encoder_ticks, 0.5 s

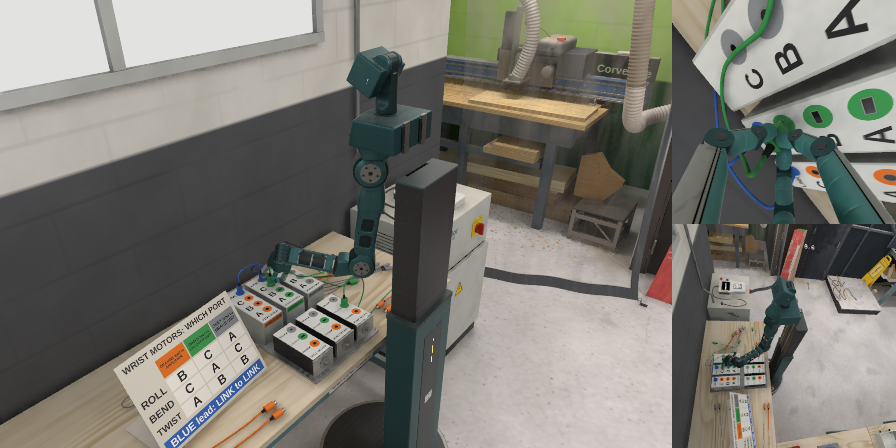R joints -35 -1 104 -55 -87 -79, 451 101 144, 45 0 -89, -42 88 -21, 10, tips 0 -18 150, -1 -1 149, -17 10 150. Torso joints 839. Base. Camera -755 1187 1252, 56 -68 -48, -78 -63 -2
1655,2033,3232,1424,1060,1145,10,0,-18,150,-1,-1,149,-17,10,150,839,0,0,2048

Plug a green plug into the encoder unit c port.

1656,2034,3218,1425,1067,1153,0,-2,3,138,-5,-3,147,4,-13,132,839,0,0,2048
